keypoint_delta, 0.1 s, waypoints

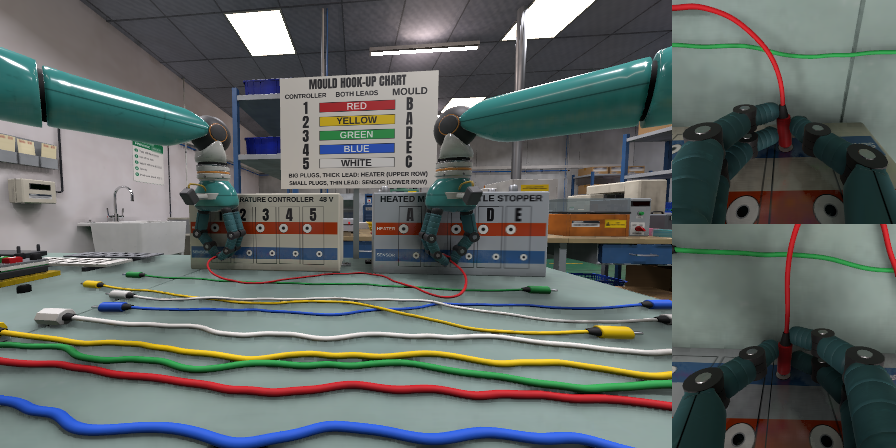R 215 83 428, 1 100 9, -100 1 0, 6, tips 0 -12 146, 12 11 146, -12 12 146. L -244 81 470, 1 100 9, -99 0 17, 7, tips 0 13 145, 12 -12 146, -12 -11 147. Base. Camera 128, 0 5 100, 100 0 0

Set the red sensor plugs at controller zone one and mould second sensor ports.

R499500499494500500506500500t500505498i500497499m500497499 L501501499505500499491500501t500496499i500503499m500503499 B500500500
